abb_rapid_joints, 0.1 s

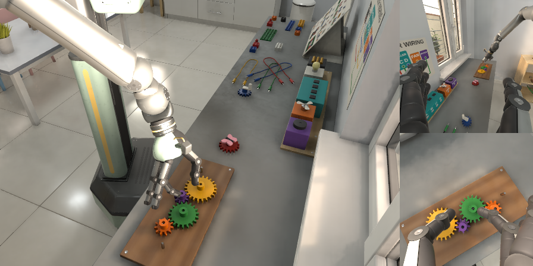R joints 60 110 -105 120 -26 -35 -138, 296 -625 116, 33 -39 -86, -73 -68 3, 38, tips 0 -29 145, 23 100 131, 0 27 146, -23 98 133. L joints 24 46 -6 110 -68 36 132, 482 121 412, 3 -100 -7, -99 -2 -12, 126, tips 0 76 145, 23 -74 147, 0 -74 147, -23 -74 147. Torso joints 758. Camera 349 -1119 714, -3 76 -65, 100 4 0
T_ROB_R: MoveAbsJ [60.1,110.2,-104.8,120.4,-25.6,-34.9,-137.7], vmax, fine, tool0;
T_ROB_R: g_MoveTo 37.7;
T_ROB_R: Set_thumb [0.0,-28.5,144.9];
T_ROB_R: Set_index [23.0,100.2,131.1];
T_ROB_R: Set_middle [0.0,26.9,146.4];
T_ROB_R: Set_ring [-23.0,98.1,133.2];
T_ROB_L: MoveAbsJ [23.8,45.9,-6.5,110.0,-67.7,36.4,131.7], vmax, fine, tool0;
T_ROB_L: g_MoveTo 126.1;
T_ROB_L: Set_thumb [0.0,75.8,144.9];
T_ROB_L: Set_index [23.0,-74.1,146.5];
T_ROB_L: Set_middle [0.0,-74.1,146.5];
T_ROB_L: Set_ring [-23.0,-74.1,146.5];
Set_torso [758.1];

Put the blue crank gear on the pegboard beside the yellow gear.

T_ROB_R: MoveAbsJ [61.3,105.5,-101.7,122.3,-31.1,-37.7,-135.8], vmax, fine, tool0;
T_ROB_R: g_MoveTo 38.5;
T_ROB_R: Set_thumb [0.0,-29.5,145.1];
T_ROB_R: Set_index [23.0,101.7,129.7];
T_ROB_R: Set_middle [0.0,27.7,146.2];
T_ROB_R: Set_ring [-23.0,103.0,129.2];
T_ROB_L: MoveAbsJ [23.7,45.9,-6.4,110.1,-67.7,36.4,131.8], vmax, fine, tool0;
